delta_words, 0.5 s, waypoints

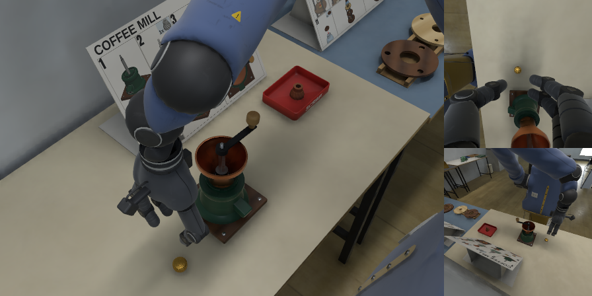R -83 708 422, 0 100 0, -72 0 69, 42, tips 0 -33 177, 15 32 178, -15 31 178. Camera 873, 0 77 64, 100 0 0

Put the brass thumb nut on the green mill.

R right 2 down 137 away 2 ccw 1t500500500i500500500m500500500
